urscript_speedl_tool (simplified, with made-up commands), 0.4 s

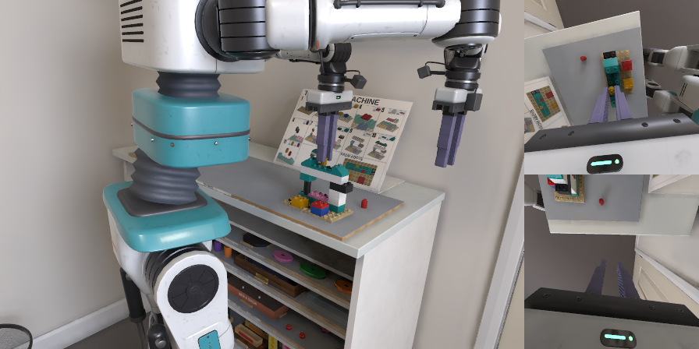R 437 224 872, -1 100 0, 77 0 64, 26. L 171 250 961, 0 100 0, -72 0 -70, 14. Base. Camera 395, 1 30 95, 100 -5 0

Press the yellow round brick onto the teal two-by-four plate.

right: speedl(in_tool([0.000, 0.000, 0.000, 0.00, 0.00, 0.00]), a=5)
right: rq_move(202)
left: speedl(in_tool([0.004, -0.001, 0.003, 0.00, 0.00, 0.00]), a=5)
left: rq_move(255)
set_base([0.000, 0.000, 0.000])
